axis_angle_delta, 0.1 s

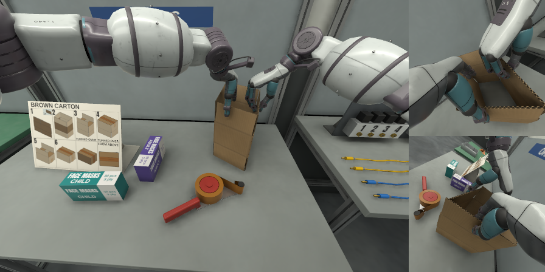R 819 -217 263, 0 0 -100, 21 98 0, 0, tips 22 49 153, 31 67 154, 6 65 154. L 835 -106 267, -3 -10 -99, -96 28 0, 119, tips 22 10 152, 30 -129 154, 6 -130 155. Base. Head 0 38. Camera 238 0 568, 79 0 -62, 0 -100 0

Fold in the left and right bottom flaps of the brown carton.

right position: 0.0 0.0 0.0; rotation: -0.44 0.10 0.89 0.1; gripper: 0.0; thumb: 0.3 2.8 -1.2; index: -0.2 -1.7 -0.7; middle: 0.1 -1.0 -0.5
left position: 0.5 -0.1 -0.4; rotation: -0.29 -0.91 0.31 0.2; gripper: 11.8; thumb: 0.0 -0.2 0.0; index: 0.0 0.1 0.0; middle: 0.0 0.1 0.0
base: 0.0 0.0 0.0
head: 0.1 0.0
